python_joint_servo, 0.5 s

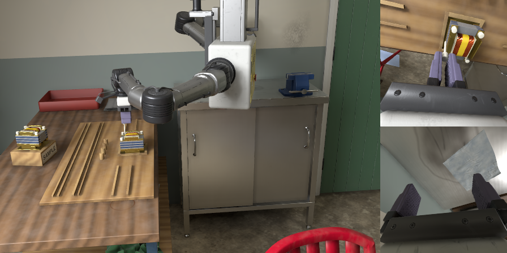R joints 115 29 70 119 67 86 29, 48 -623 283, 0 0 -100, 0 100 0, 94. L joints 83 73 -78 128 91 -96 -108, 392 337 169, 0 1 -100, 29 -96 -1, 10. Torso joints 307. Base. Camera -195 1794 703, 20 -92 -35, -98 -21 -2
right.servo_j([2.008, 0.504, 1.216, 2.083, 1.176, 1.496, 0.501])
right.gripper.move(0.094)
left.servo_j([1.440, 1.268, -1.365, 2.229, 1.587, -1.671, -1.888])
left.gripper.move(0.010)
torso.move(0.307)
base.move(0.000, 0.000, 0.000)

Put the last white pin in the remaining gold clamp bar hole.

left.servo_j([1.445, 1.293, -1.425, 2.437, 1.565, -1.611, -1.704])
left.gripper.move(0.000)
